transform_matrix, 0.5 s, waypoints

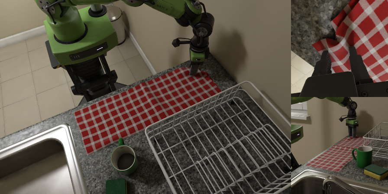R 379 428 937, 4 -2 -100, 86 -50 4, 36. Camera 772 44 1598, -47 17 -87, 43 90 -5
matrix: 0.503 0.864 0.040 0.379 0.865 -0.502 -0.019 0.428 0.003 0.044 -0.999 0.937; gripper: 0.036

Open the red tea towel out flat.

matrix: 0.506 0.862 0.029 0.380 0.863 -0.505 -0.020 0.428 -0.002 0.035 -0.999 0.932; gripper: 0.034
